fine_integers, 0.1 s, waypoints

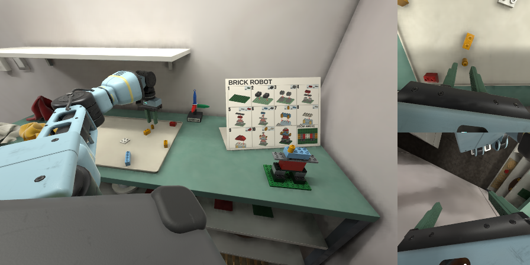R 270 -310 326, 0 0 -100, 0 100 0, 110. L 309 788 49, -2 0 -100, -62 78 1, 30. Base. Head 60 33. Camera 180 77 422, 41 73 -55, 87 -49 0
27038,-31007,32581,-1,31412,-16,11000,30900,78796,4853,10260,-29538,-56,2954,0,0,0,10554,5778

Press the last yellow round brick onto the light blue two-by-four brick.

27040,-31044,32613,3,31414,2,11000,30787,78863,3084,10258,-29534,-61,2954,33,57,2,10429,5787
